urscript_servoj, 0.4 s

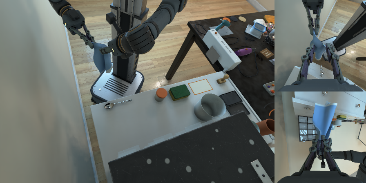R joints -39 -6 110 71 -68 -103, 280 7 981, 32 89 -33, -94 34 0, 3. L joints -15 7 115 52 -110 85, 287 90 1004, -25 -66 -71, -94 35 1, 35. Torso joints 912. Camera 655 334 1450, -48 -10 -87, -42 90 13
servoj([-0.6732, -0.1011, 1.9273, 1.2470, -1.1829, -1.7916]) # right
rq_move(247) # right
servoj([-0.2650, 0.1204, 2.0078, 0.9045, -1.9120, 1.4766]) # left
rq_move(170) # left
set_torso([0.912])

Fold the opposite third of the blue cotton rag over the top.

servoj([-0.6742, -0.0983, 1.9282, 1.2467, -1.1818, -1.7902]) # right
rq_move(244) # right
servoj([-0.2654, 0.1249, 2.0098, 0.9103, -1.9087, 1.4795]) # left
